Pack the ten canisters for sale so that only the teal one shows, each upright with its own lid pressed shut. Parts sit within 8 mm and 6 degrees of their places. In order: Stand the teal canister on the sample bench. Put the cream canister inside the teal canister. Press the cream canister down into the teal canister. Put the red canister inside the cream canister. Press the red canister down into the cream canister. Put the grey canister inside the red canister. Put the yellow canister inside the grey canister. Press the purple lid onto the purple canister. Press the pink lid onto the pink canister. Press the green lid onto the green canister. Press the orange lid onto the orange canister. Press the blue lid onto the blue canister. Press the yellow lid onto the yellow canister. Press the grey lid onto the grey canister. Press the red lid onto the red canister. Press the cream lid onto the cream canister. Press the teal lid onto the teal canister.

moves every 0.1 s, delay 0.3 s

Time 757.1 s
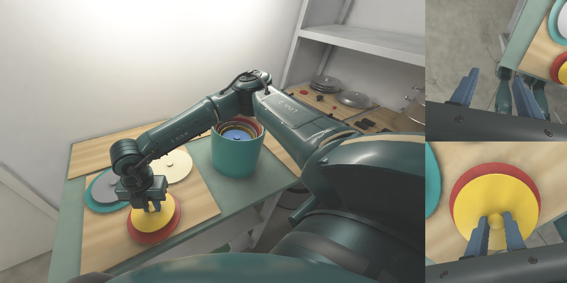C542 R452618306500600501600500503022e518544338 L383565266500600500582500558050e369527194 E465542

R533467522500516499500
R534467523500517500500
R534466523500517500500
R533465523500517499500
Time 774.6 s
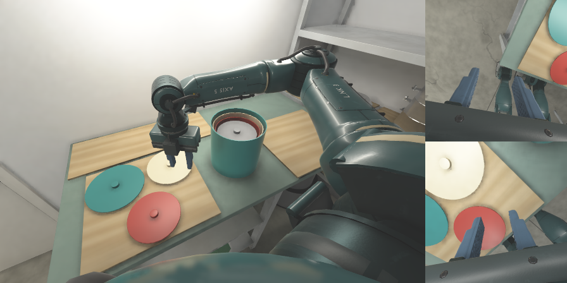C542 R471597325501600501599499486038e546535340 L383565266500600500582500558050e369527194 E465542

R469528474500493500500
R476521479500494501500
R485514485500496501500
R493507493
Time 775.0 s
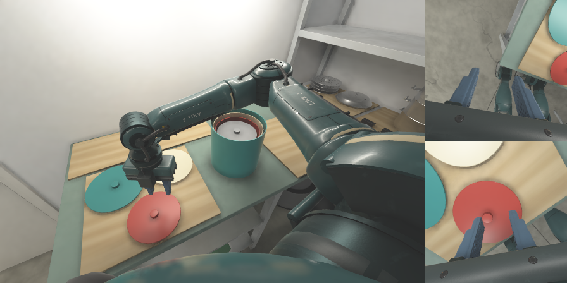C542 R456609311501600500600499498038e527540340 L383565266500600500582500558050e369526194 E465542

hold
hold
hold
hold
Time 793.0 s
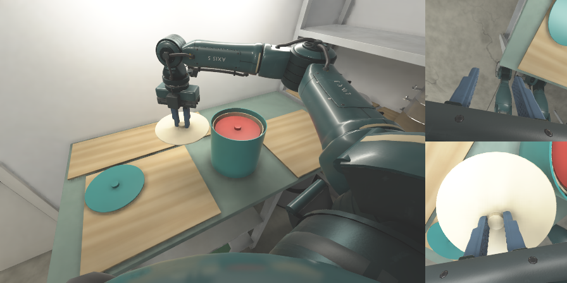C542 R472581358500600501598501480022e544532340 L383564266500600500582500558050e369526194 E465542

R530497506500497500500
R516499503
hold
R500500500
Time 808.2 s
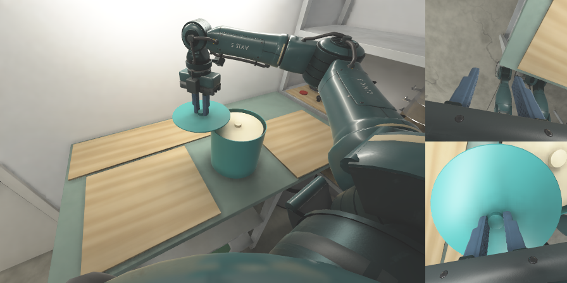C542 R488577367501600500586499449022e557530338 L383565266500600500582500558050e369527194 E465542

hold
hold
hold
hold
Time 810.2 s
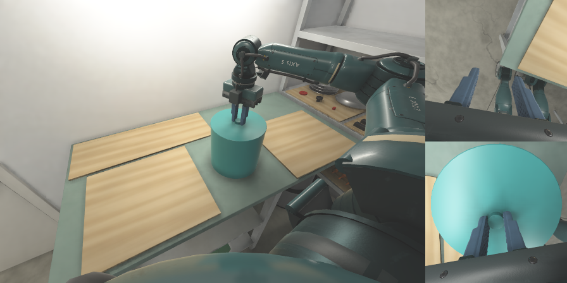C542 R516585366501600501577500436022e582536329 L383565266500600500582500558050e369527195 E465542

R500506500
R500503500
hold
R500502500
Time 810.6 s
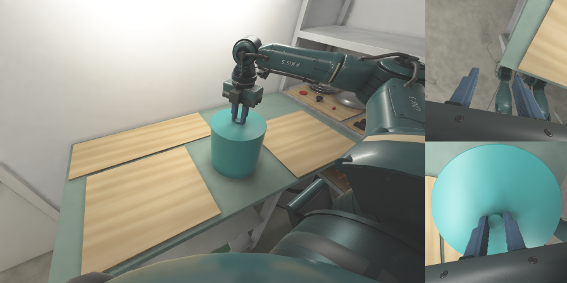C542 R516585365500600501577500436022e582536328 L383565266500600500582500558050e369527195 E465542

hold
hold
R500500500500500500500
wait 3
R500500500500500500514
R500500500500500500505
hold
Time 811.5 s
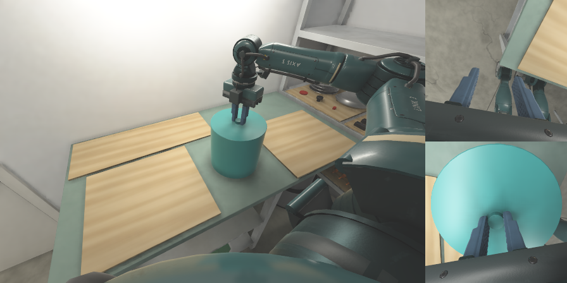C542 R516585365500600501577500436022e582536328 L383565266500600500582500558050e369527194 E465542

hold
R500495500
R500483499499500499500
R501470493499500499540
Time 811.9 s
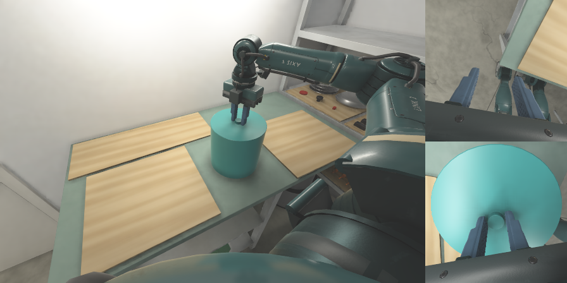C542 R516585365500600501577500436027e582536328 L383565266500600500582500558050e369527194 E465542

R504463482500500500540
R507461472500500500540
R510461466500500500540
R509465466499500500532
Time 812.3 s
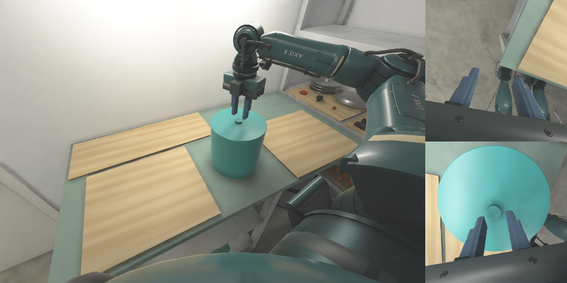C542 R517576363501600500577499436034e581534328 L383565266500600500582500558050e369527194 E465542

R507473472
R504482481
R501491491
hold
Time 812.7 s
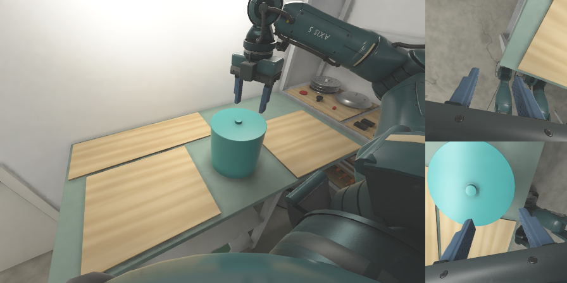C542 R520560350500600500577500436070e586532325 L383565266500600500582500558050e369527194 E465542

hold
hold
hold
hold
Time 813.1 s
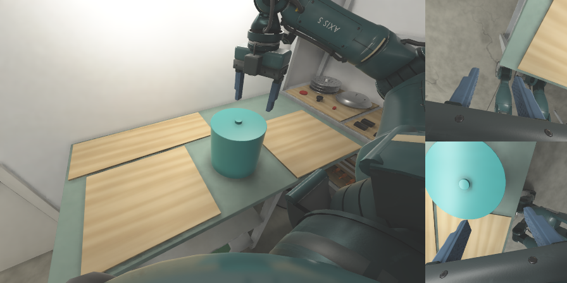C542 R521557346501600500577499436080e586531324 L383565266500600500582500558050e369527194 E465542

hold
hold
hold
hold
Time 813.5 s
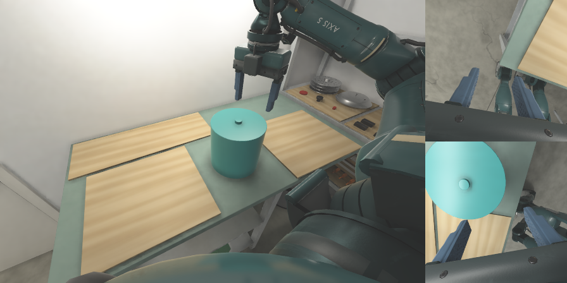C542 R521557346501600500577499436080e586531324 L383565266500600500582500558050e369527194 E465542

hold
hold
hold
hold
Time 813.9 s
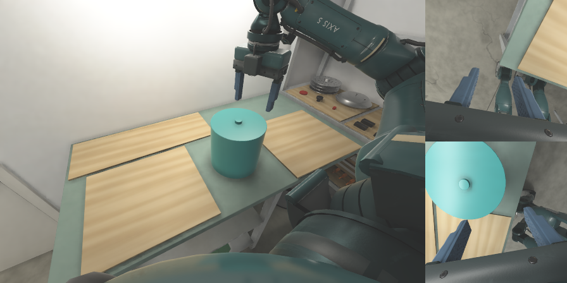C542 R521557346501600500577499436080e586531324 L383565266500600500582500558050e369527194 E465542

done
